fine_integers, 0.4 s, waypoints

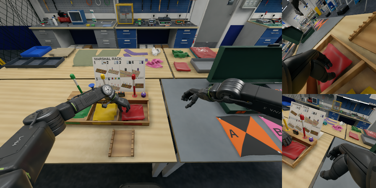R 484 -232 224, -8 42 -90, 100 -1 -9, 44, tips 12 11 105, 18 67 105, 3 68 105, -11 68 102, -23 69 92. L 559 115 45, 0 0 -100, 3 100 0, 17, tips 12 -24 105, 17 -54 105, 4 -54 106, -11 -55 102, -23 -56 92. Base. Head 0 45. Camera 135 -1 637, 70 0 -71, 0 -100 0
48424,-23218,22373,-19723,-19195,-3479,4364,1242,1141,10460,1757,6733,10506,294,6797,10530,-1056,6797,10211,-2329,6926,9209,55919,11527,4464,-431,-31366,-57,1746,1246,-2425,10452,1743,-5435,10507,372,-5427,10569,-1061,-5481,10229,-2291,-5642,9172,0,0,0,-7,7855

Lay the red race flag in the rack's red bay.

48421,-23243,22363,-19735,-19150,-3391,4384,1251,1123,10460,1754,6748,10507,298,6801,10527,-1053,6812,10213,-2324,6942,9206,55919,11527,7464,-433,-31474,-33,3426,1245,-1359,10453,1744,-6543,10508,372,-6502,10510,-1061,-6436,10229,-2296,-6593,9171,-1,-33,0,-5,7855
